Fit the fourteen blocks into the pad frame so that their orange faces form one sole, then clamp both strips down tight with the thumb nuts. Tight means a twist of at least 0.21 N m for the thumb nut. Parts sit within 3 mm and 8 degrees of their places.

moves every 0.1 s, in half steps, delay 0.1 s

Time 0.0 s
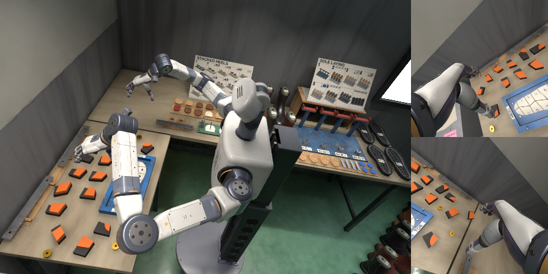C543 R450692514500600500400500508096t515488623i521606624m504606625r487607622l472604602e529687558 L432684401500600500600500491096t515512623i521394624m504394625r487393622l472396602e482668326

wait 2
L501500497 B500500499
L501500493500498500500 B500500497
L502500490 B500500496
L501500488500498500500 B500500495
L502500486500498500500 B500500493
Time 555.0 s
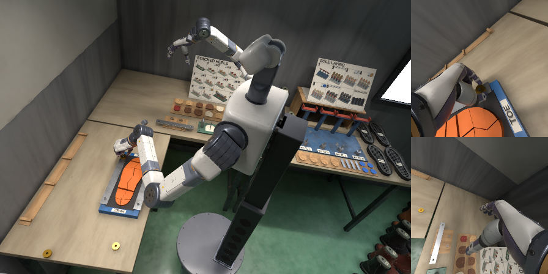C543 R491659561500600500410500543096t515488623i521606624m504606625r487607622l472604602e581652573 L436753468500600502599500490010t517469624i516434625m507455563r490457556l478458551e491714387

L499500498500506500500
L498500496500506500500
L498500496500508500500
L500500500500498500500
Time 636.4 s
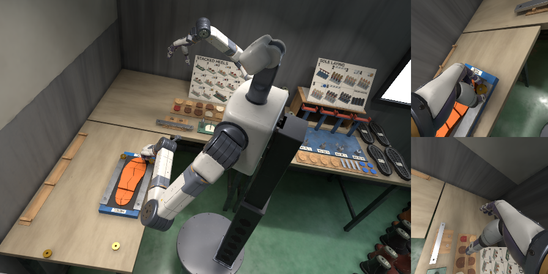C543 R491658560500600500410500543096t515488623i521606624m504606625r487607622l472604602e581652573 L472753464500600500579500438013t512473625i517435625m507455570r490459562l478459555e492712365

Lt497485498i505515496
Lt498484498i503515496
Lt500484498i500515496
Lt502484498i498514496
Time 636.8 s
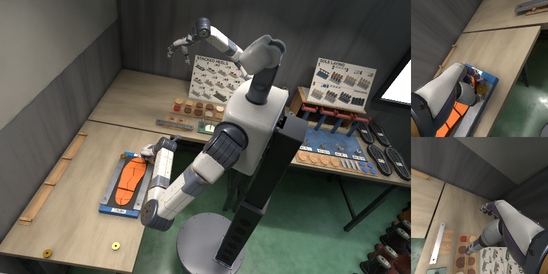C543 R491658560500600500410500543096t515488623i521606624m504606625r487607622l472604602e581652573 L472753464500600500579500438007t503470625i527439625m507455570r490459562l478459555e492712365

Lt497498500i502502500
Lt496501500i504500500
Lt497502500i504498500
Lt501504500i499496500
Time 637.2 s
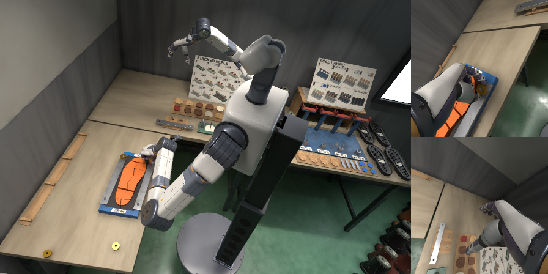C543 R491658560500600500410500543096t515488623i521606624m504606625r487607622l472604602e581652573 L472753464500600500579500438006t498469625i531440625m507455570r490459562l478459555e492712365

Lt508507500i492493500
Lt514508500i486492500
Lt514506500i486495500
Lt509500499i492501499
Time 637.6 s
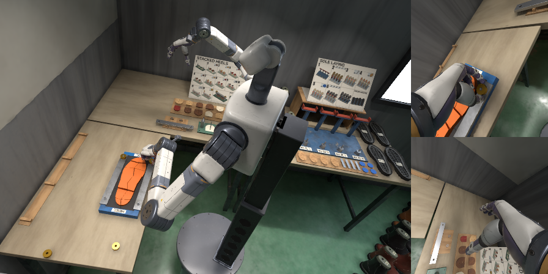C543 R491658560500600500410500543096t515488623i521606624m504606625r487607622l472604602e581652573 L472753464500600500579500438017t509476625i521432626m507455570r490459562l478459555e492712365

Lt504492498i497509498
Lt502486497i501513497
Lt499487498i502514497
L500500500t498488498
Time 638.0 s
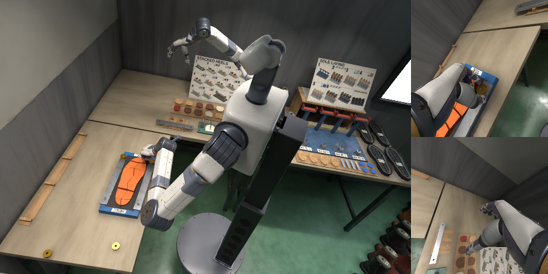C543 R491658560500600500410500543096t515488623i521606624m504606625r487607622l472604602e581652573 L472753464500600500579500438014t514474624i515434625m507455570r490459562l478459555e492712365

Lt498488498i503513497
Lt497487497i504513496
Lt497486497i505514496
Lt496485497i504514496
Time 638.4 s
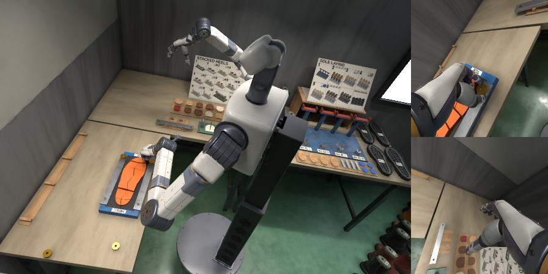C543 R491658560500600500410500543096t515488623i521606624m504606625r487607622l472604602e581652573 L472753464500600500579500438013t512473624i518435625m507455570r490459562l478459555e492712365

Lt497484498i503515496
Lt499483498i502515496
Li500515496
Lt497496500i502504500
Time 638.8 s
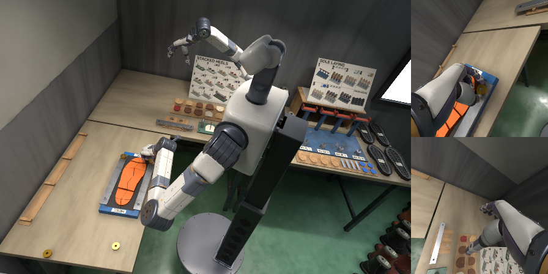C543 R491658560500600500410500543096t515488623i521606624m504606625r487607622l472604602e581652573 L472753464500600500579500438007t502469624i528439625m507455570r490459562l478459555e492712365

Lt497500500i503500500
Lt496501500i504499500
Lt499503500i501497499
Lt505506500i495494500
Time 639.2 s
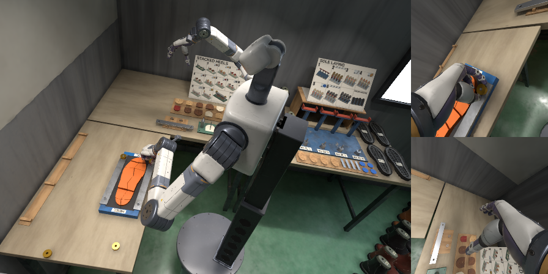C543 R491658560500600500410500543096t515488623i521606624m504606625r487607622l472604602e581652573 L472753464500600500579500438006t498469624i532440625m507455570r490459562l478459555e492712365

Lt512508500i488492500
Lt515507500i485494500
Lt511503500i489499500
Lt506495499i495506499
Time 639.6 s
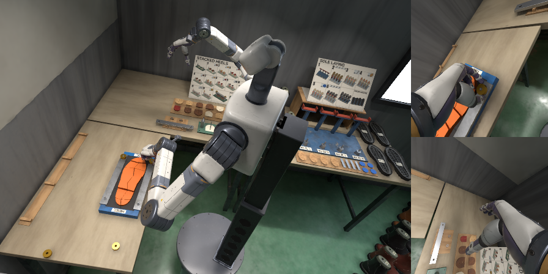C543 R491658560500600500410500543096t515488623i521606624m504606625r487607622l472604602e581652573 L472753464500600500579500438018t511477625i518431625m507455570r490459562l478459555e492712365

Lt503488498i500512498
Lt502486497i502514497
Lt498487498
Li503513496
